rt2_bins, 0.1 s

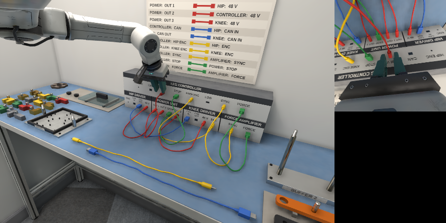R 877 162 149, 51 2 -86, -4 100 0, 23. Base. Camera 218 -197 407, 81 39 -44, 46 -89 4

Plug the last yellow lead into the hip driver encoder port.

0 115 130 130 128 128 141 194 128 128 128
